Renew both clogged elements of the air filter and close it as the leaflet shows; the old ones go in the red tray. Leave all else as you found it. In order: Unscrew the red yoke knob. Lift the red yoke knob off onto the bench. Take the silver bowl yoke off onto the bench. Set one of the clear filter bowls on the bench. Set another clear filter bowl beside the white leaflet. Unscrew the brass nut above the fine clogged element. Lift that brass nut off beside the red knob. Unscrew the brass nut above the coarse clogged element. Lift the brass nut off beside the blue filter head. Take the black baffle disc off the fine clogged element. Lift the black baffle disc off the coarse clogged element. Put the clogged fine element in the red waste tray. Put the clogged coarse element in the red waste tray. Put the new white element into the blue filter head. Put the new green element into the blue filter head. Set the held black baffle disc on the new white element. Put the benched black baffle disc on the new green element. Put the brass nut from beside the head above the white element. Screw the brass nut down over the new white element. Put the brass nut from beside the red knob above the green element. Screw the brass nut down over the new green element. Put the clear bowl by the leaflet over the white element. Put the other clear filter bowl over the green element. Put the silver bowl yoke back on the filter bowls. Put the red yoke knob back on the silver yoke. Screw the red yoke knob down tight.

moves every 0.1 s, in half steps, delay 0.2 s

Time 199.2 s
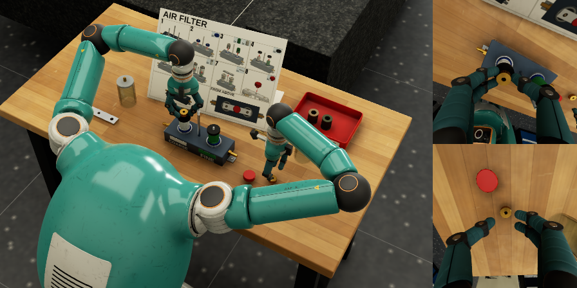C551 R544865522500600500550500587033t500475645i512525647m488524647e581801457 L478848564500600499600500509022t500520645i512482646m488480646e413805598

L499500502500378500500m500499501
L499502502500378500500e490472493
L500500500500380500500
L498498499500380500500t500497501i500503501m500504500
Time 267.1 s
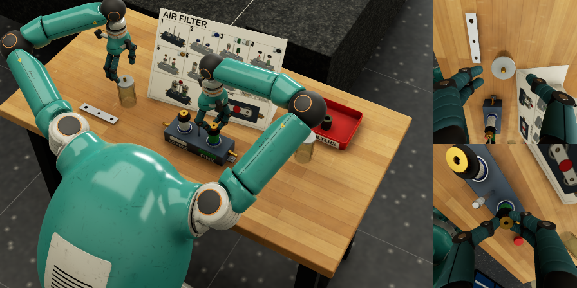C551 R500848551500600500596500527013t500484644i512514646m488515646e557780504 L429842604501600500550500587074t500546646i512455646m488455646e359802584

R500498500500518500500t500497500i500503500m500503500
R500498500500454500500t500497500i500503500m500504500
R500500500500406500500t500493500i500507500m500506500
R501502498500384500500t500495500e514526509
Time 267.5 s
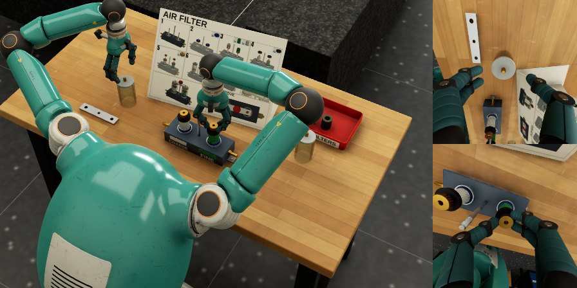C551 R500848551500600500600500491020t500481645i512518646m488518646e556778503 L429842604501600500550500586074t500546646i512455646m488455646e359803585

R501502498500380500500
R500500500500380500500t500498500i500502500
R500500500500380500500e512526508
R502500501500380500500
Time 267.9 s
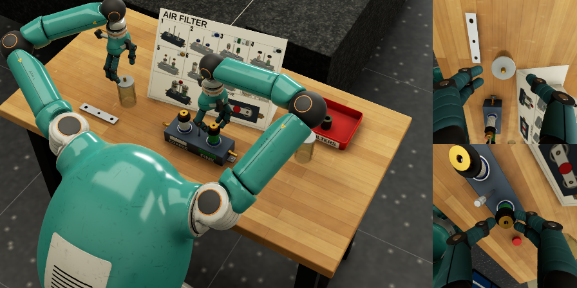C551 R500848551500600500573500569031t500476645i512524646m488524646e559784505 L429842604501600500550500586074t500546646i512455646m488455646e359803585

R503500499500378500500t500503500i500496500m500497500
R503500499500378500500t500511500i500489500m500489500e508526509
R502500501500388500500
R500500500498430499500t500508498i500493498m500493498
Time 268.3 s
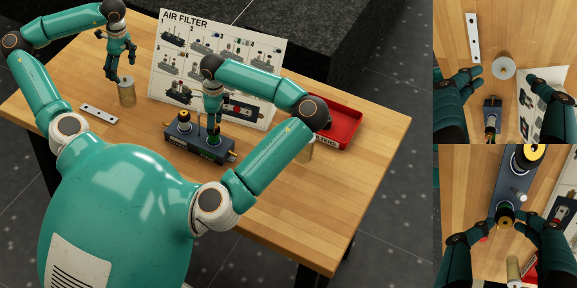C551 R500848551500600500492500600030t500476645i512523646m488523646e561790507 L429843604501600500550500586074t500546646i512455646m488455646e359803585

R499500502500482500500t500519491i500485494m500486494
R500502500500546500500t500530483i500477489m500478489
R498500499500596500500t500532480i500476488m500477488e492474491
R497498501500618500500t500533479i500476487m500475487
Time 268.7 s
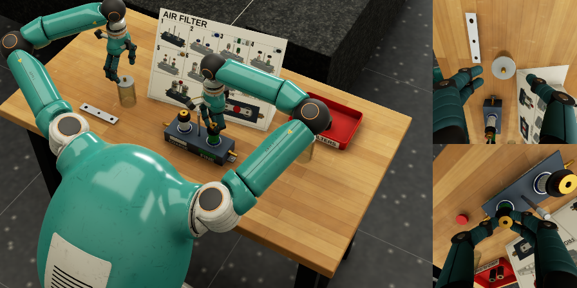C551 R500848551500600500457500590015t500483644i512515646m488515645e562792508 L429842604501600500550500586074t500546646i512455646m488455646e359803585

R497498501500620500500i500475487
R499498502500620500500i500476488m500474487e488470490
R499498502500622500500
R499498502500622500500
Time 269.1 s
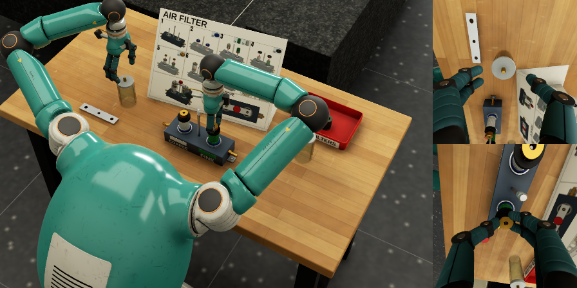C551 R500848550500600500539500592013t500484643i512513645m488515645e559785506 L429842604501600500550500587074t500546646i512455646m488455646e359803585

R499498502500620500500t500525487i500482492m500480491e487472489
R499498502500620500500t500509497i500494498m500493498
R500498500500612500500t500499500i500501500m500501500
R500500500500572500500t500498500i500502500m500502500
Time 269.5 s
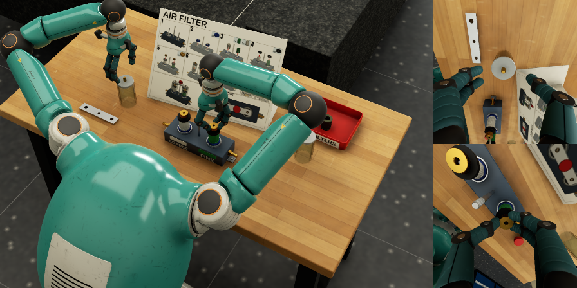C551 R500848551500600500596500527013t500484644i512514645m488515645e557780504 L429843604501600500550500586074t500546646i512455646m488455646e359803585

R500500500500518500500t500497500i500502500m500502500
R499500497500454500500t500497500i500503500m500503500e504506501
R499500497500406500500t500494500i500506500m500506500
R499500497500384500500t500495501i500507501
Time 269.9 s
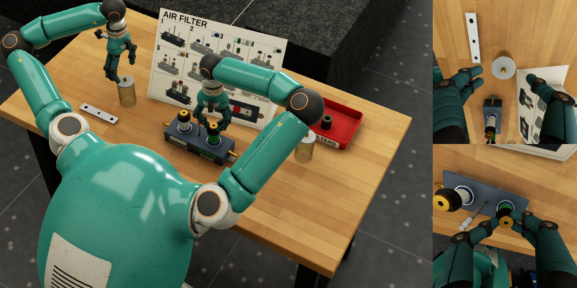C551 R500848551500600500600500491020t500481644i512517646m488518646e556778503 L429842604501600500550500586074t500546646i512455646m488455646e359803585

R501500498500380500500t500496501m500504501e514526509
R503500499500378500500i500503501
R503500499500378500500
R502500501500380500500e510526509
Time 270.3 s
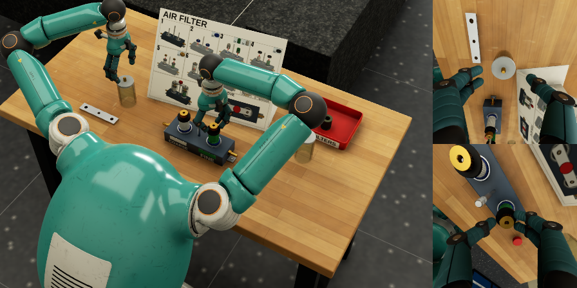C551 R500848551500600500573500568031t500476645i512524646m488524646e559784505 L429842604501600500550500587074t500546646i512455646m488455646e359803585

R502500501500380500500t500503500i500496500m500496500
R502500501500380500500t500510500i500489500m500489500e508524509
R502502501500388500500t500509498i500492498m500492498
R500500500500428500500t500501501i500497500m500497500
